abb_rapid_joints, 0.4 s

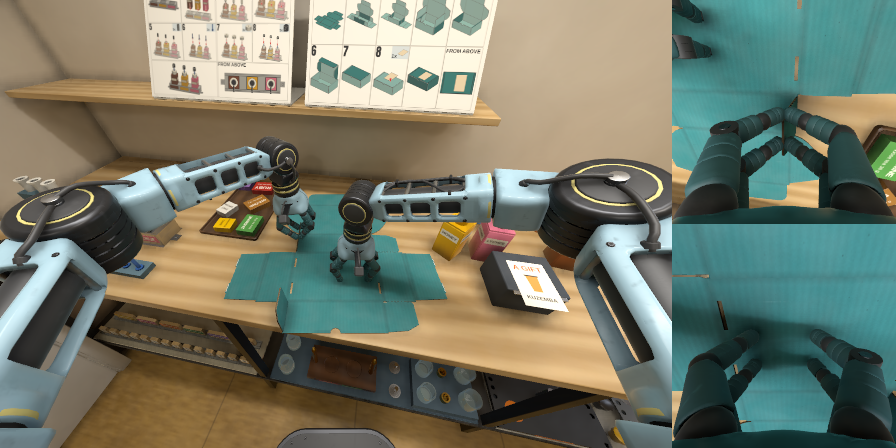R joints 104 19 -114 91 103 -71 -23, 469 -46 17, 0 0 -100, 0 100 0, 52, tips 19 -34 131, 19 35 131, -19 35 131, -19 -34 131. L joints 95 23 -97 69 -80 83 134, 566 98 67, 0 -10 -100, 1 100 -10, 0, tips 19 7 126, 19 -6 126, -19 -7 126, -19 7 126. Torso joints 571. Base. Head 0 43. Camera 131 -1 497, 73 0 -68, 0 -100 0
T_ROB_R: MoveAbsJ [103.5,19.2,-113.8,91.3,103.1,-70.9,-22.7], vmax, fine, tool0;
T_ROB_R: g_MoveTo 52.5;
T_ROB_R: Set_thumb [18.5,-33.8,131.1];
T_ROB_R: Set_index [18.6,34.9,131.3];
T_ROB_R: Set_middle [-18.6,34.9,131.1];
T_ROB_R: Set_ring [-18.6,-34.0,131.0];
T_ROB_L: MoveAbsJ [94.8,22.8,-96.7,68.5,-80.3,83.1,134.5], vmax, fine, tool0;
T_ROB_L: g_MoveTo 0.0;
T_ROB_L: Set_thumb [18.7,7.1,126.5];
T_ROB_L: Set_index [18.6,-6.5,126.2];
T_ROB_L: Set_middle [-18.6,-6.7,126.5];
T_ROB_L: Set_ring [-18.6,7.0,126.5];
Set_torso [570.9];
Set_base [0.0,0.0,0.0];
Set_head [-0.1,43.0];

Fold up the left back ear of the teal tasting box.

T_ROB_R: MoveAbsJ [102.5,18.8,-114.7,91.1,102.2,-69.9,-22.3], vmax, fine, tool0;
T_ROB_R: Set_thumb [18.6,-31.8,131.7];
T_ROB_R: Set_index [18.6,37.1,132.3];
T_ROB_R: Set_middle [-18.6,36.5,131.6];
T_ROB_R: Set_ring [-18.6,-35.0,131.8];
T_ROB_L: MoveAbsJ [95.3,19.5,-98.9,63.9,-82.5,85.7,133.7], vmax, fine, tool0;
T_ROB_L: g_MoveTo 25.8;
T_ROB_L: Set_thumb [18.2,20.1,131.3];
T_ROB_L: Set_index [18.6,-20.3,131.3];
T_ROB_L: Set_middle [-18.6,-20.4,131.6];
T_ROB_L: Set_ring [-18.6,20.6,131.4];
Set_torso [569.6];
